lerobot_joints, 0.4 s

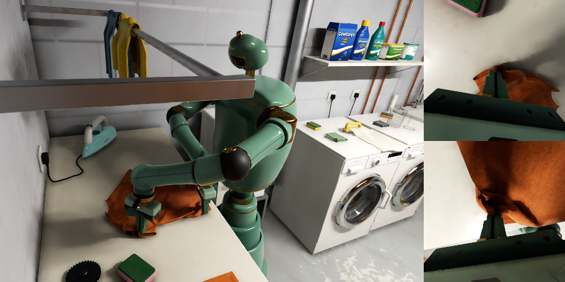R joints 82 -23 -105 73 -121 89 76, 292 192 915, -7 2 -100, -8 -100 -2, 4. L joints 94 35 -113 81 -112 76 67, 545 227 928, 8 0 -100, 65 -76 5, 3. Torso joints 380. Base. Camera 686 967 1638, -41 -80 -44, -91 41 9
{"right_j1.pos": 82.4, "right_j2.pos": -23.0, "right_j3.pos": -105.4, "right_j4.pos": 73.0, "right_j5.pos": -120.9, "right_j6.pos": 89.4, "right_j7.pos": 75.9, "right_grip.pos": 3, "left_j1.pos": 94.3, "left_j2.pos": 34.8, "left_j3.pos": -112.5, "left_j4.pos": 81.5, "left_j5.pos": -112.1, "left_j6.pos": 75.9, "left_j7.pos": 67.3, "left_grip.pos": 3, "t1.pos": 380.3, "forward.pos": 0.0, "left.pos": 0.0, "turn_left.pos": 0.0}

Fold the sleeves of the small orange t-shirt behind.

{"right_j1.pos": 82.3, "right_j2.pos": -23.1, "right_j3.pos": -105.7, "right_j4.pos": 72.6, "right_j5.pos": -120.5, "right_j6.pos": 89.9, "right_j7.pos": 75.3, "right_grip.pos": 1, "left_j1.pos": 94.4, "left_j2.pos": 34.8, "left_j3.pos": -112.5, "left_j4.pos": 81.4, "left_j5.pos": -112.1, "left_j6.pos": 75.9, "left_j7.pos": 67.2, "left_grip.pos": 3, "t1.pos": 380.1, "forward.pos": -0.1, "left.pos": 0.1, "turn_left.pos": 0.0}
